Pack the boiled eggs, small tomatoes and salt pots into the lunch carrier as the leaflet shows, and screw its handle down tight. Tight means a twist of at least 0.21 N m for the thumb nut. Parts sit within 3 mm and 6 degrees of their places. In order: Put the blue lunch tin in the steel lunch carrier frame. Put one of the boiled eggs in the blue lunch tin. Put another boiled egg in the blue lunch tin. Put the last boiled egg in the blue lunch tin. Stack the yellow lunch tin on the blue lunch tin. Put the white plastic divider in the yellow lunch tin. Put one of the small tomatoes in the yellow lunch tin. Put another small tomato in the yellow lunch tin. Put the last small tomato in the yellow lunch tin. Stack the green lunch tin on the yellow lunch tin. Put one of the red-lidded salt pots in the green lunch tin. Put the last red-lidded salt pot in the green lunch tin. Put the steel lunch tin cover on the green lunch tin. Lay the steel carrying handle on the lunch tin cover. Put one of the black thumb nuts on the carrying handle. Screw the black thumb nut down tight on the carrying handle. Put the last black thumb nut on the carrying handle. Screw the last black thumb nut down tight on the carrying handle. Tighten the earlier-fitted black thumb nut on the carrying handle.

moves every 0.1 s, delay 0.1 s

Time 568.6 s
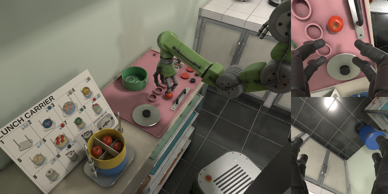C547 R676670529499600500401499488126t518426647i518574647m482574647r482426647e677626454 L520694445502600496559496420052t519534647i518466647m482466646r482534647e576641396

L505509506501495500500
hold
hold
hold
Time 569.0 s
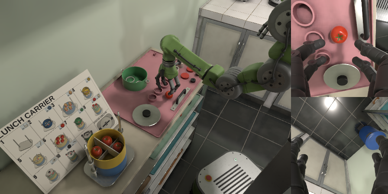C547 R676670529499600500401499488126t518426647i518574647m482574647r482426647e677626454 L523699448502600497566496425052t519534647i518466647m482466646r482534647e577643397

hold
hold
L500500498
L499500498
hold
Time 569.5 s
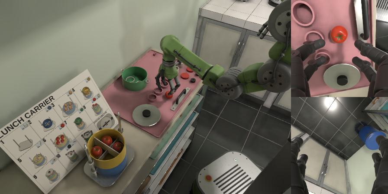C547 R676670529499600500401499488126t518426647i518574647m482574647r482426647e677626454 L523699448502600497566496425052t519534647i518466647m482466646r482534647e577643397

hold
hold
L501509500
L500519500
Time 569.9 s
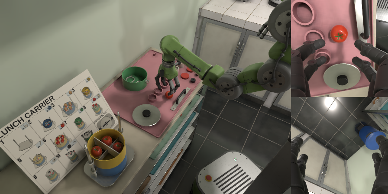C547 R676670529499600500401499488126t518426647i518574647m482574647r482426647e677626454 L522699448502600497566496425052t519534647i518466647m482466646r482534647e577643397

L500523500
L500521500
L501517500
L501511499e501499499
